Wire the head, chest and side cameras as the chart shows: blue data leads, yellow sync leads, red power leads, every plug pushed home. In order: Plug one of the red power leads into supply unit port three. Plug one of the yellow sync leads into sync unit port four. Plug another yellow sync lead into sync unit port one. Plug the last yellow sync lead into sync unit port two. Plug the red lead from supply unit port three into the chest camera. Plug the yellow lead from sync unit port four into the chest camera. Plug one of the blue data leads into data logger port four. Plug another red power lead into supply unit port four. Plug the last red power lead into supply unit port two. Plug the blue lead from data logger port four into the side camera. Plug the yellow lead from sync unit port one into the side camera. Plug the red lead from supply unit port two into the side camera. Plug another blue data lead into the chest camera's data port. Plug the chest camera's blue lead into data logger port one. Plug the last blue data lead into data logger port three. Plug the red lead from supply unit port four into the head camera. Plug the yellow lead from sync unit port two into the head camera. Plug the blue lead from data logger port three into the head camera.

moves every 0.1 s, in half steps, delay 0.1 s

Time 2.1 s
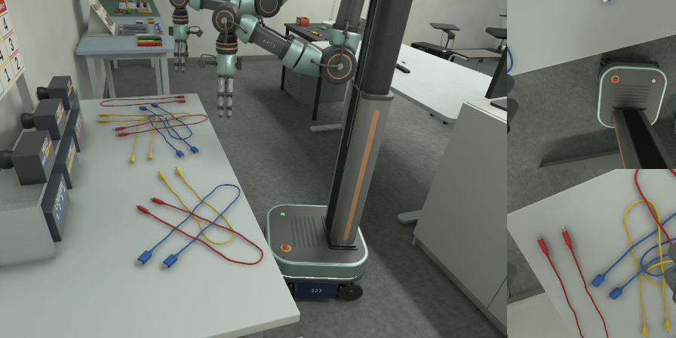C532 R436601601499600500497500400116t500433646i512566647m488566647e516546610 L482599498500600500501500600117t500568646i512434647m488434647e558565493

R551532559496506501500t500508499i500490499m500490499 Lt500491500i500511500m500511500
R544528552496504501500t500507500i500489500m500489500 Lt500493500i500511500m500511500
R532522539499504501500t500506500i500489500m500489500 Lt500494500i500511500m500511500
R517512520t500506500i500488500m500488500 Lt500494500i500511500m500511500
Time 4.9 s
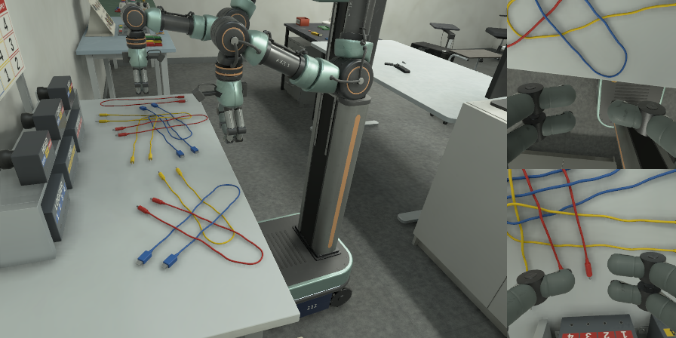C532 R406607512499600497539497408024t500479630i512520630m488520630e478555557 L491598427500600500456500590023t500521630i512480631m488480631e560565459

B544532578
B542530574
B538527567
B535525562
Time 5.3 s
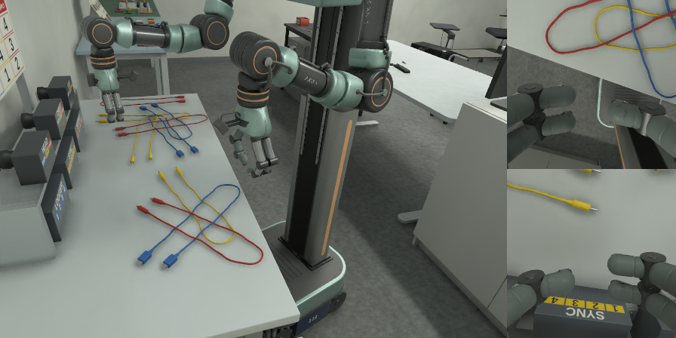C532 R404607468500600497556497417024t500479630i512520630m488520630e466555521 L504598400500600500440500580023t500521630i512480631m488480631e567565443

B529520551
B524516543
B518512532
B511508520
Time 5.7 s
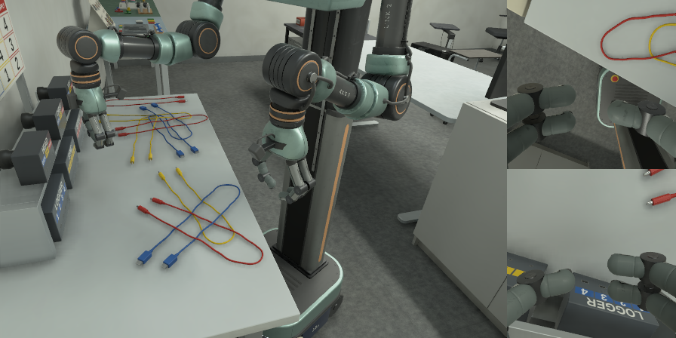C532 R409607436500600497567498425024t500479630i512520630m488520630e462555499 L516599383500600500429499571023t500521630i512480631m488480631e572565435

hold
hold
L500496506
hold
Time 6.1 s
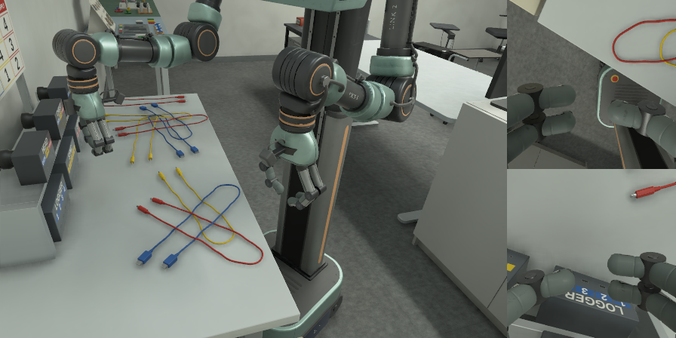C532 R409607436500600497567497426024t500479630i512520630m488520630e462555497 L517598383500600500429500570023t500521630i512480631m488480631e573566434

hold
hold
hold
hold
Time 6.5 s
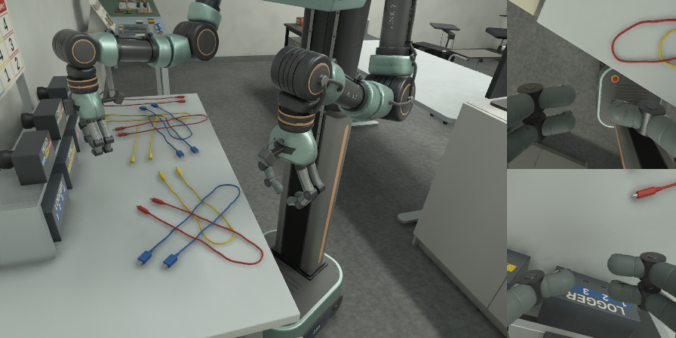C532 R409607435500600497567497426024t500479630i512520630m488520630e462555496 L517598383500600500429500570023t500521630i512480631m488480631e573565433

hold
hold
hold
R494502537499502501500 L503500506500516500500
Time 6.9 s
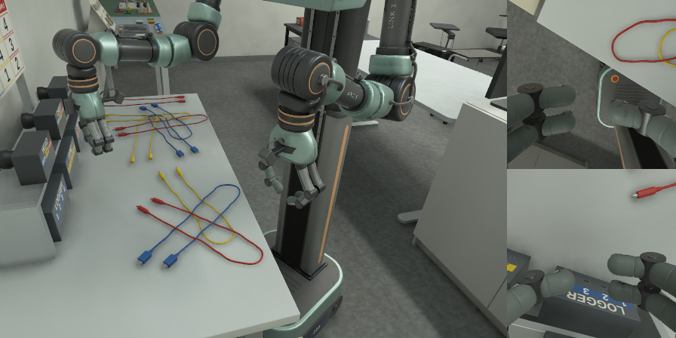C532 R409607436500600496567497426024t500479630i512520630m488520630e462555496 L517598383500600500429500571023t500521630i512480631m488480631e573565433

R486506578494504503500 L507502510499534499500
R480514614493506504500 L511502514497550497500
R477518628493508504500 L512502516496558499500
R474522634493510504500 L512504516497562500500
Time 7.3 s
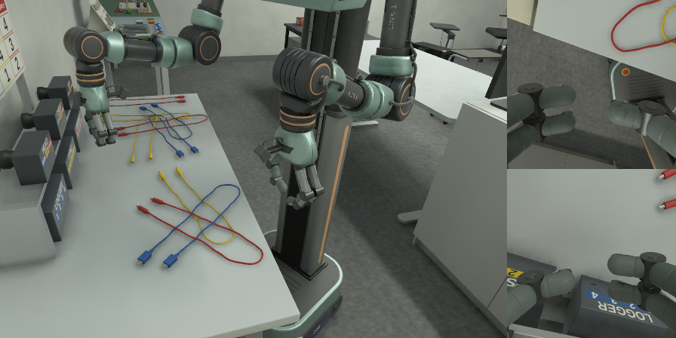C532 R405610455497600492564496423024t500479630i512520630m488520630e462562516 L519599385500600499455502589023t500521630i512480631m488480631e574566436

R472524633491508503500 L514506514497562500500
R472526630493508504500 L513506513497562500500
R471528628493508504500 L513506513496562499500
R471530631493508504500 L513506513496564499500
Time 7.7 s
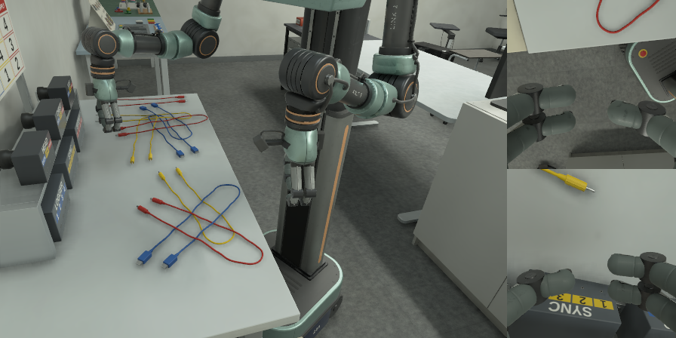C532 R399615483494599487559493420024t500479630i512520630m488520630e457561547 L521601387500600496498504600023t500521630i512480631m488480631e578566440

R472530635491508506500 L511506514496566501500
R477532634491508506500 L512506516496568501500
R478534633493508504500 L515508516496568501500
R475534624493510504500 L515508516499566501500
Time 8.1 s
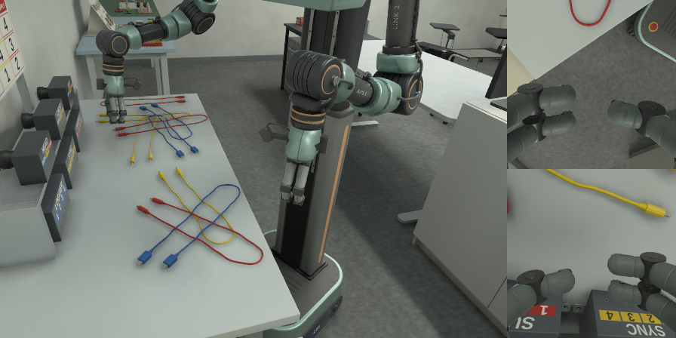C532 R392623513489598482554490416024t500479630i512520630m488520630e452546577 L523602391496600494550507586023t500521630i512480631m488480631e583566444

R473532616494508506500 L515506513499560501500
R473534613494508506500 L513504510499548501500
R477534609494508506500 L510502507499536501500
R482528593494506506500 L507500504499520501500
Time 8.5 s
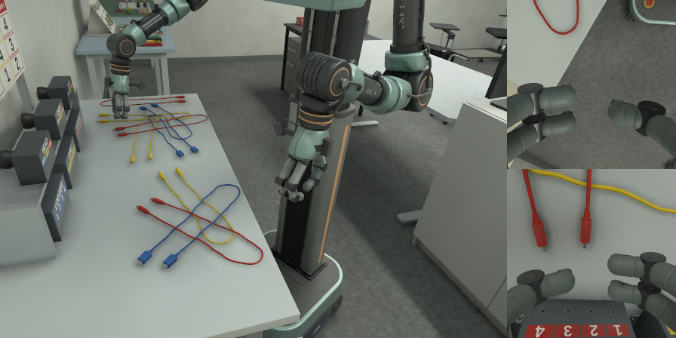C532 R387630534485597479550489414024t500479630i512520630m488520630e449532589 L525603393494600495574508567023t500521630i512480631m488480631e588565445

R486520566496504504500
R492510535
hold
hold
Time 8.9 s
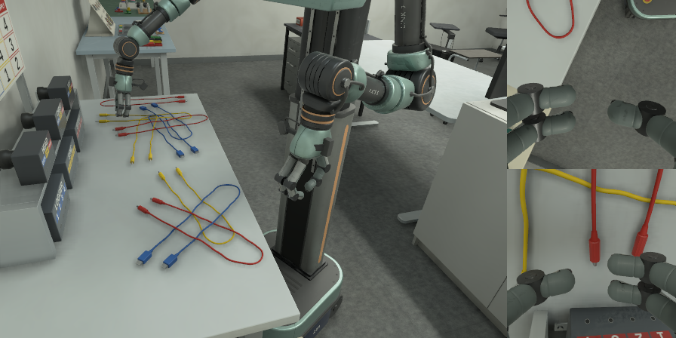C532 R385633543483596477549488413024t500479630i512520630m488520630e449529590 L525603393493600494575509565023t500521630i512480631m488480631e589564445

R504498499
hold
hold
R504498499 L503500500
R506498497 L504500499
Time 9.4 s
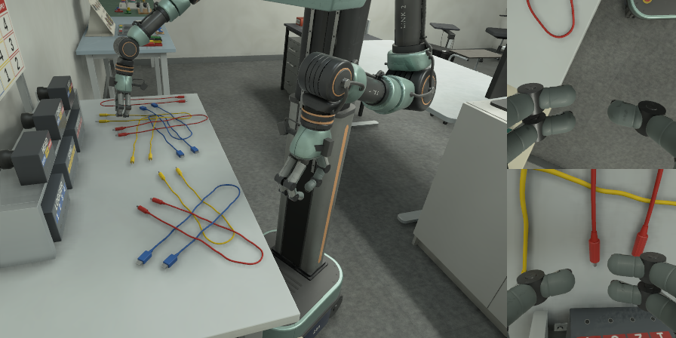C532 R385633543483596477548488413024t500479630i512520630m488520630e449529591 L525603393493600494575509565023t500521630i512480631m488480631e589564445

hold
hold
hold
R501516496t500502500i500499500m500499500
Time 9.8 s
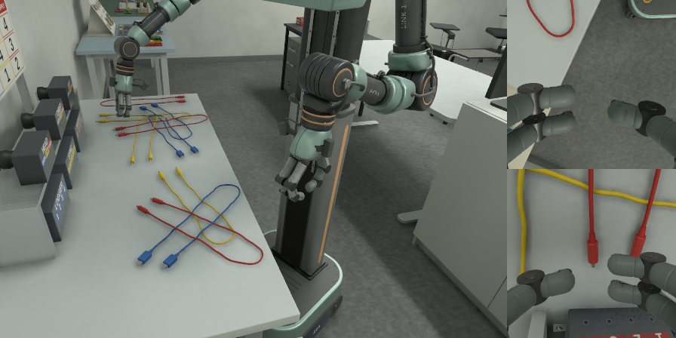C532 R386633542483596477548488413024t500479630i512520630m488520630e449529591 L526603393493600494575509565023t500521630i512480631m488480631e590564445

R502534490501502501500t500507497i500495498m500495498
R503544486t500502499i500499499m500499499
R504542490t500507497i500495498m500495498
R504538496499502501500t500500501i500499501m500499501
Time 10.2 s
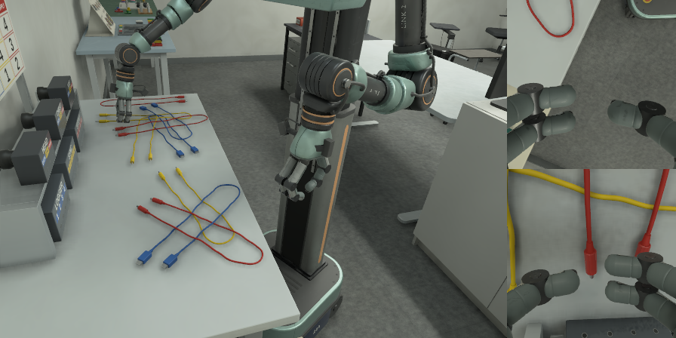C532 R386640541483596478548488413017t500483628i512517629m488517629e453539584 L526603393493600494575509565023t500521630i512480631m488480631e590564445

R503530500t500502500i500497500m500497500
R503516500500500500500t500497502i500502502m500502502
Rt500498501i500500501m500500501
Rt500498502i500501502m500501501
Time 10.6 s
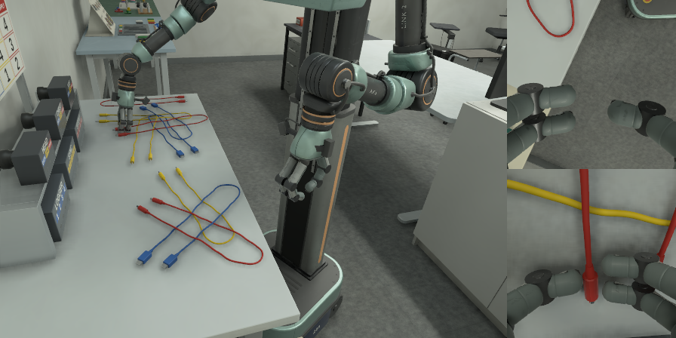C532 R386645540483596477548488413014t500484628i512515629m488516630e454543581 L526603393493600494575509565023t500521630i512480631m488480631e590564445

R501500501t500498502
Rt500502502i500497501m500496500
Rt500504501i500496501m500495500
Rm500495500
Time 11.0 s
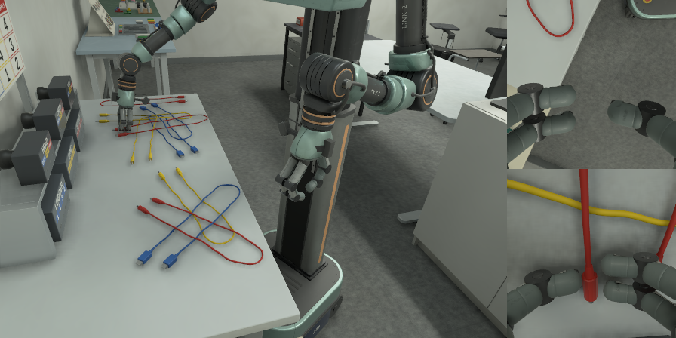C532 R386645540483596478548488413013t500485629i512514630m488515631e454543581 L526603393493600494575509565023t500521630i512480631m488480631e590564445

Rt500504501i500496501m500495500
Ri500496501m500495500
Rt500498500i500498501m500500499
Rt500506496i500495498m500494497
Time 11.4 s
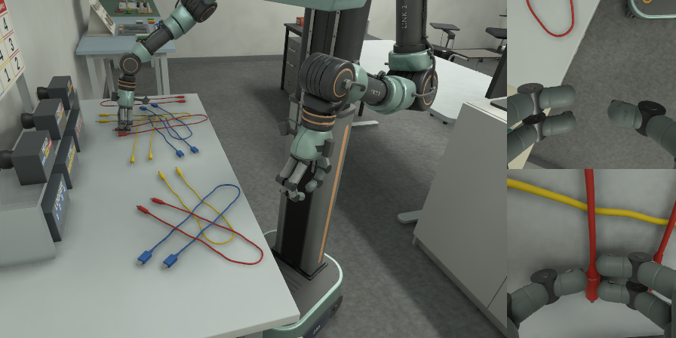C532 R386645540483596478548488413006t500488630i512511631m488511632e454543581 L526603393493600494575509565023t500521630i512480631m488480631e590564445

Rt500513491i500489494m500488493
Rt500518487i500485491m500484490
Ri500486492
hold
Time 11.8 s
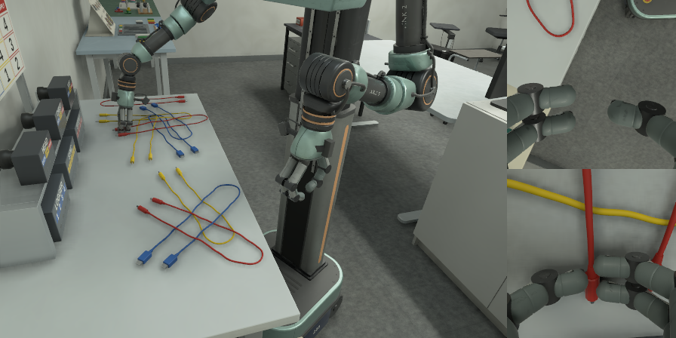C532 R386645540483596478548488413004t500489629i512509629m488511631e454543581 L526603393493600494575509565023t500521630i512480631m488480631e590564445

R501488501t500517488
R499468501
R493446490500502503500t500516489i500488493m500485491
R488432476501506504500t500512492i500491495m500487493
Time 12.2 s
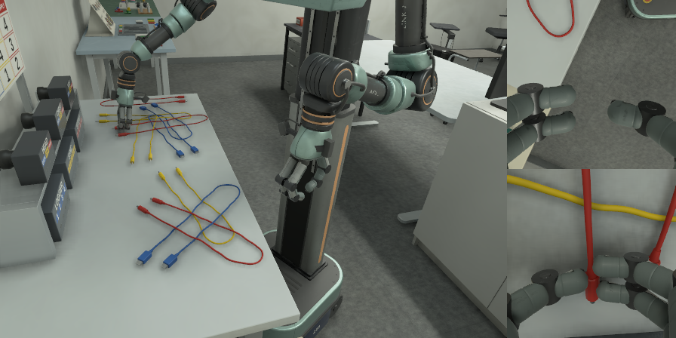C532 R385640540482596478547489412004t500489629i512509629m488511631e452538585 L526603393494600494575509565023t500521630i512480631m488480631e590564445

R474446456503514506500
R456478434503520509500
R447512431503520509500t500513492
R450534445504516507500t500514491i500490495
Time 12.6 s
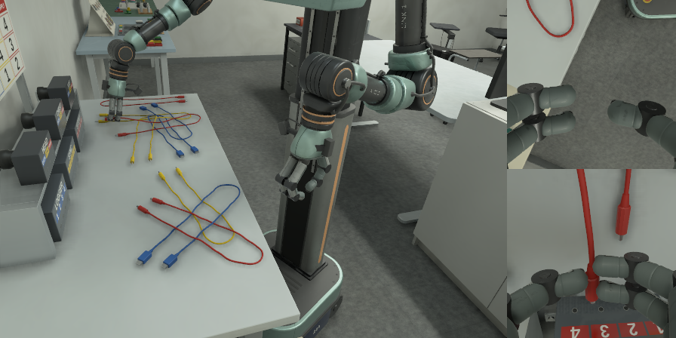C532 R376635528475595482537492407004t500489629i512509630m488511631e450544578 L526603393493600494575509565023t500521630i512480631m488480631e590564445

R460536464503510506500t500515490i500488494m500485492
R471530478t500517488i500487492m500484490
R483516491t500518487i500486492m500483490
R497504500500500500500t500517489i500487493m500484491
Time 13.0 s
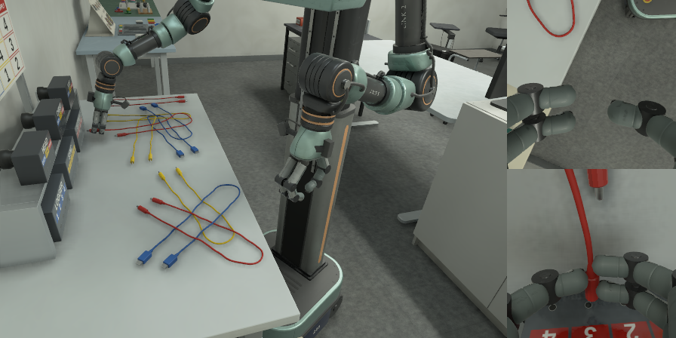C532 R370641523472595485533494406004t500489629i512509630m488511631e449551566 L526604393494600494575509565023t500521630i512480631m488480631e590564445

R501498501t500513492i500490495m500487493
Rt500513491
Rt500514491i500490494
hold
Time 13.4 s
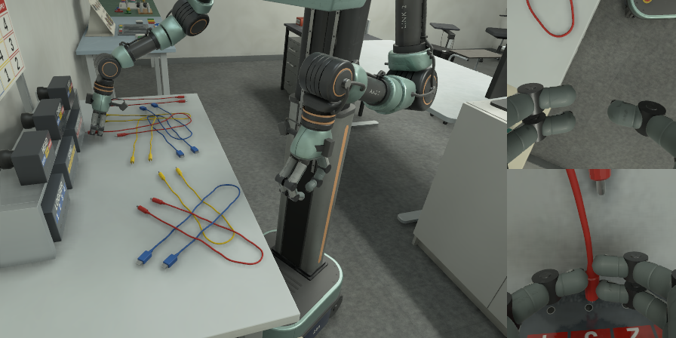C532 R369641523472595485533494406004t500489630i512509630m488511632e449551565 L526603393494600494575509565023t500521630i512480631m488480631e590564445

hold
R501498501
hold
R500496500
R500496500
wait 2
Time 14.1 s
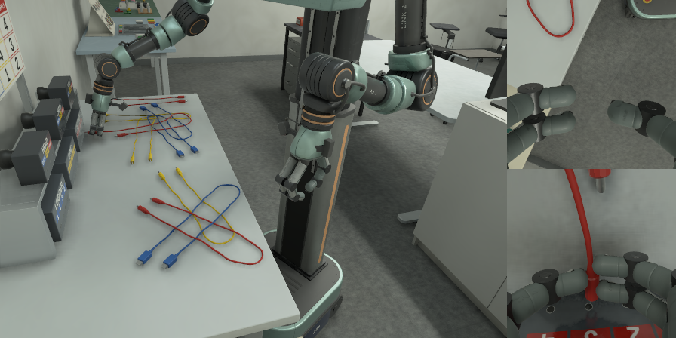C532 R369641523472595485533494406004t500489630i512509630m488511632e449551565 L526603393493600494575509565023t500521630i512480631m488480631e590564445

R497498503500502497500
R490498504503504494500
R489496503
R490498498
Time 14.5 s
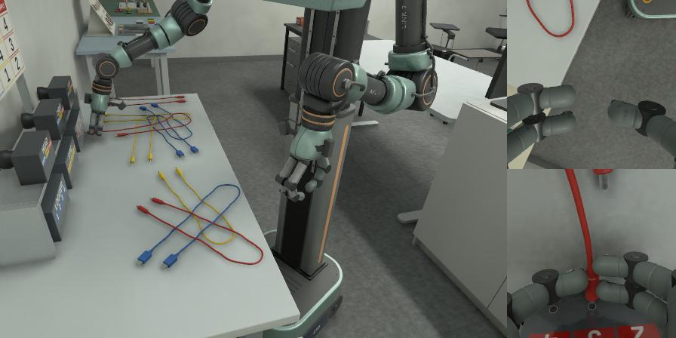C532 R367641523474596486531494405004t500489630i512509630m488511632e447551563 L526603393493600494575509565023t500521630i512480631m488480631e590564445

R492498497
R490496496
R486494497500500500500t500515489i500488493m500485491
R485494496t500517488i500487492m500483490
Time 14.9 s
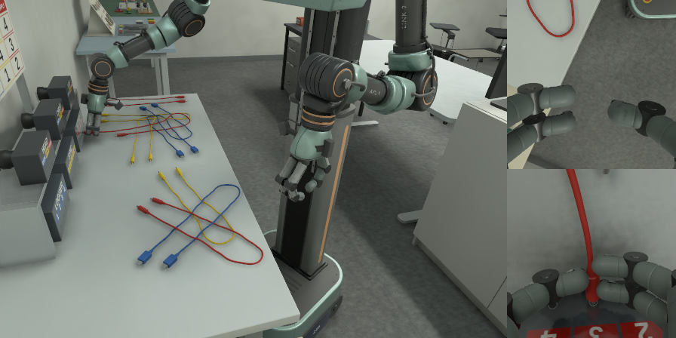C532 R366641523475596486531495405003t500489630i512509630m488511632e445551561 L526603393493600494575509565023t500521630i512480631m488480631e590564445

R480494494t500518486i500486491m500482489
R480492494
R480492494
hold
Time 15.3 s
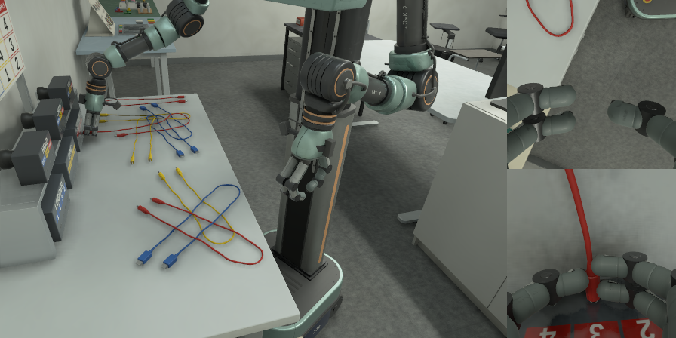C532 R364641523476596486531494405003t500489630i512508630m488511632e444551559 L526603393493600494575509565023t500521630i512480631m488480631e590564445

hold
hold
R497492500
R506492503t500513490i500491494m500487491
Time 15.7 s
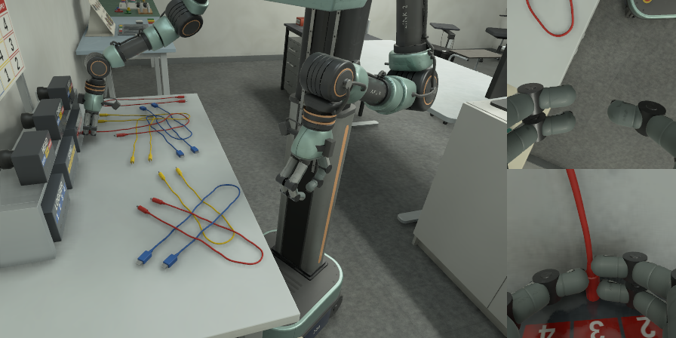C532 R364641523475596486531494405003t500489630i512508630m488511632e444551560 L526603393493600494575509565023t500521630i512480631m488480631e590564445

R508494503t500501497i500502499m500498496
Rt500492499i500510501m500507498
Rt500489500i500512501m500509498
Rt500489501i500511501m500510500
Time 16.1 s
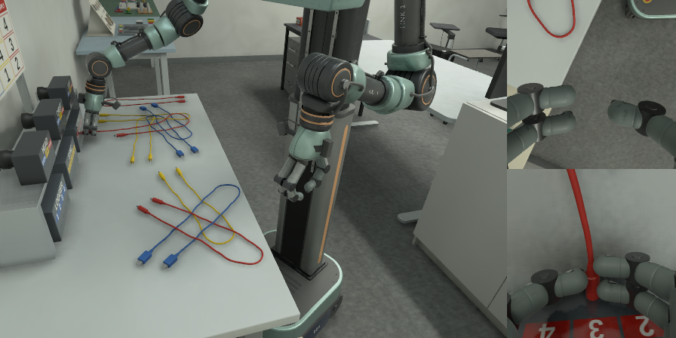C532 R365641523475596486531494405010t500486629i512513630m488513630e445551562 L525603393494600494575509565023t500521630i512480631m488480631e590564445

Rt500495500i500505500m500505500
Rt500499500
R504492501
R514478503
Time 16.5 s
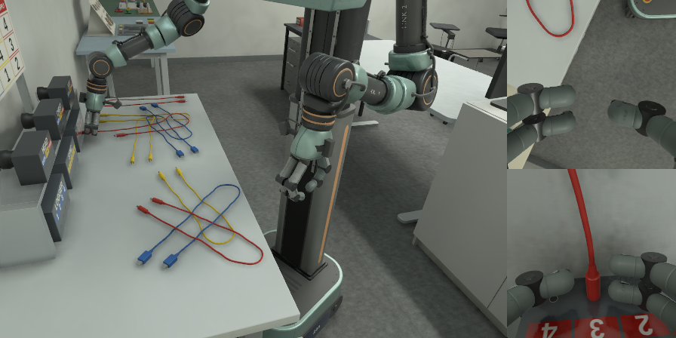C532 R365640523475596486531494405025t500478629i512520630m488520630e445550562 L526603393493600494575509565023t500521630i512480631m488480631e590564445

R528462503500496500500
R545452501500488500500
R558456485499470499500
R570466463497446497500
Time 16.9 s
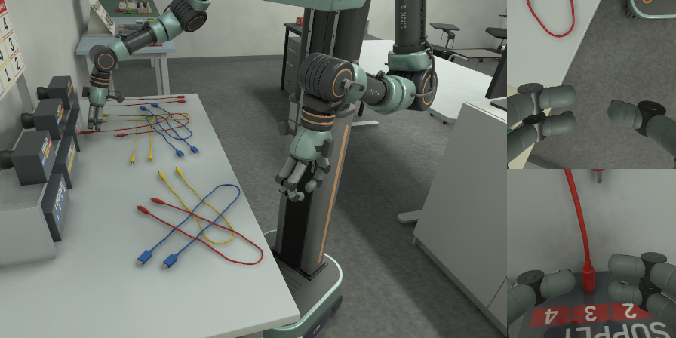C532 R374632522476596484541494409024t500479629i512520630m488520630e448546573 L526603393493600494575509565023t500521630i512480631m488480631e590564445

R569480447497432497500
R565486440497426497500
R563490439499426496500
R562494440499428496500
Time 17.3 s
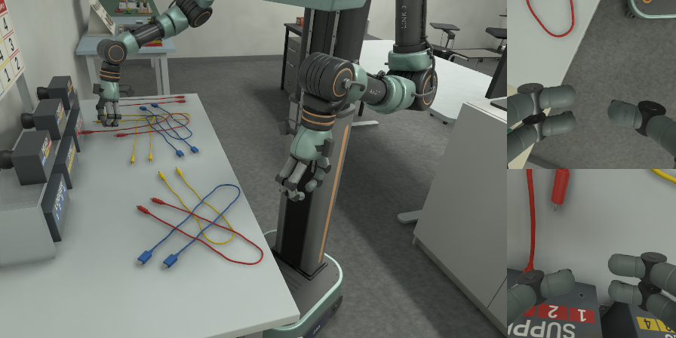C532 R386629512487596474576493435024t500479629i512520630m488520630e451547574 L526603393494600494575509565023t500521630i512480631m488480631e590564445

R562502443499430496500
R565506446499430496500
R565510446500430497500
R560512444500432497500
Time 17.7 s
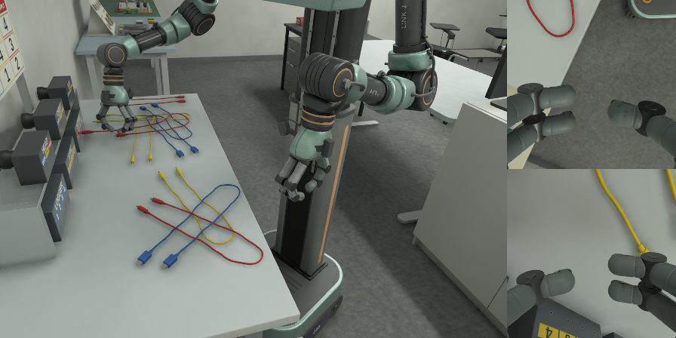C532 R399630500504596472597490480024t500479629i512520630m488520630e455554565 L526603393493600494575509565023t500521630i512480631m488480631e590564445

R553512449501440496500
R540508461501454499500
R526504475501470499500
R513500490
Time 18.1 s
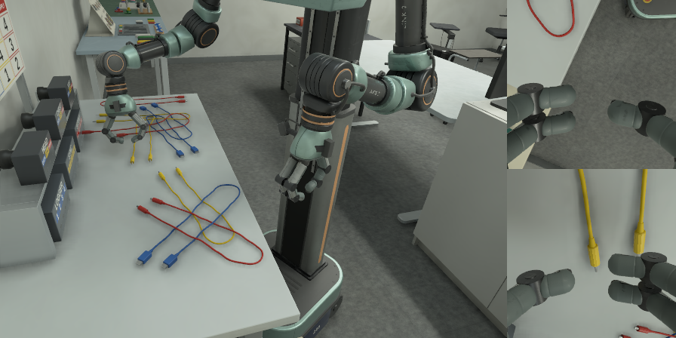C532 R410632490517596477597488521024t500479629i512520630m488520630e458559555 L526604392493600494575509565023t500521630i512480631m488480631e590564445

R504500499500498500500
R503500503
hold
R503516500t500502500i500499500m500499500
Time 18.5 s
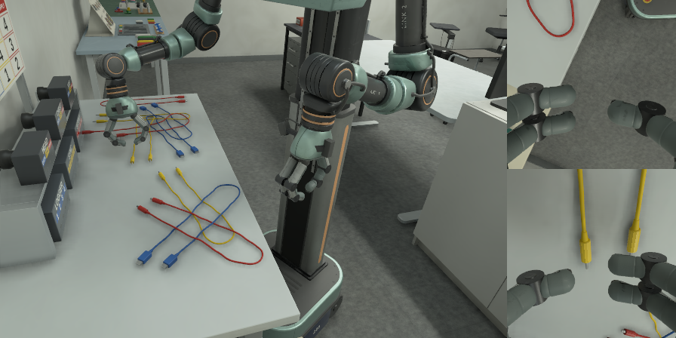C532 R410633490517596477597488522024t500479629i512520630m488520630e458560554 L526603393493600494575509565023t500521630i512480631m488480631e590564445

R504546496500502500500t500507497i500495498m500495498
R506562494t500502499i500499500m500499500
R504554496t500507497i500495498m500495498
R504534499t500500502i500499501m500499501
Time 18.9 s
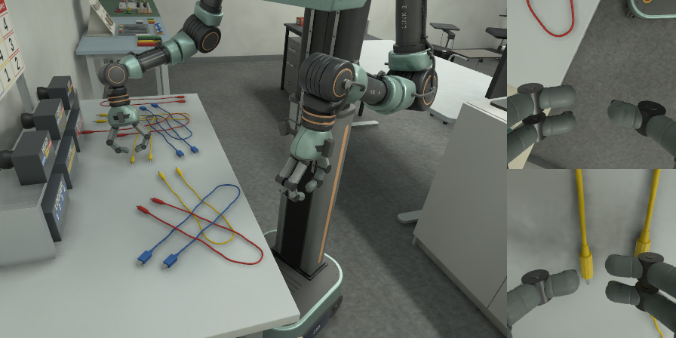C532 R411642489517596477597487521018t500483628i512518629m488518629e460561548 L526603393493600494575509565023t500521630i512480631m488480631e590564445

R503516500t500502500i500497500m500497500
Rt500498502i500500501m500500501
Ri500500501m500500501
Rt500497502
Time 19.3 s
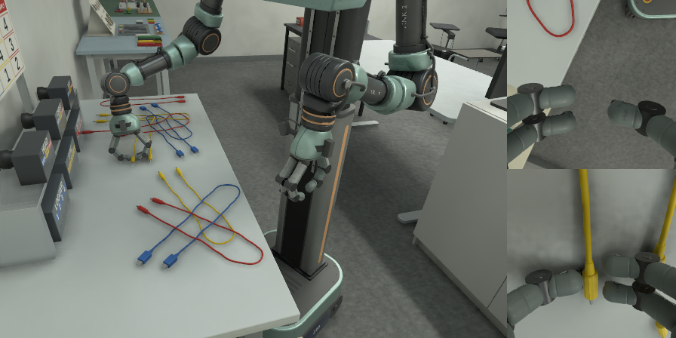C532 R411645489517596477597488521014t500485628i512516630m488516630e460562547 L526603393493600494575509565023t500521630i512480631m488480631e590564445

Rt500500502i500499502m500498501
Rt500503501i500496501m500495500
hold
Rt500504501i500495501m500495500
